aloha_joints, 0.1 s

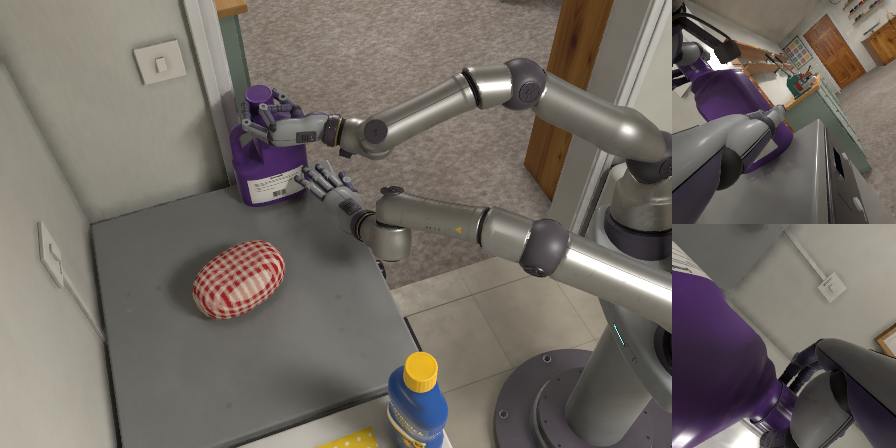R joints -8 52 58 35 -39 -150, 823 -328 1117, 57 -81 18, 82 57 0, 53, tips 17 14 137, 25 84 138, 5 83 138, -11 28 71. L joints -28 78 38 45 23 -72, 691 -238 857, 27 -41 -87, -47 73 -49, 34, tips 61 -114 82, 33 -159 105, 5 -170 110, -22 -160 106. Camera 703 725 2013, -1 -63 -78, -100 7 -5
[-0.487, 1.353, 0.658, 0.792, 0.406, -1.249, 0.32, 0.061, -0.114, 0.082, 0.033, -0.159, 0.105, 0.005, -0.170, 0.110, -0.022, -0.160, 0.106, -0.147, 0.903, 1.004, 0.618, -0.687, -2.621, 0.50, 0.017, 0.014, 0.137, 0.025, 0.084, 0.138, 0.005, 0.083, 0.138, -0.011, 0.028, 0.071]

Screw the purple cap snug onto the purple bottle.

[-0.488, 1.353, 0.658, 0.787, 0.406, -1.244, 0.32, 0.061, -0.114, 0.082, 0.034, -0.159, 0.105, 0.005, -0.170, 0.110, -0.022, -0.160, 0.105, -0.147, 0.902, 1.003, 0.620, -0.688, -2.620, 0.52, 0.017, 0.013, 0.137, 0.025, 0.086, 0.138, 0.005, 0.085, 0.138, -0.011, 0.028, 0.071]
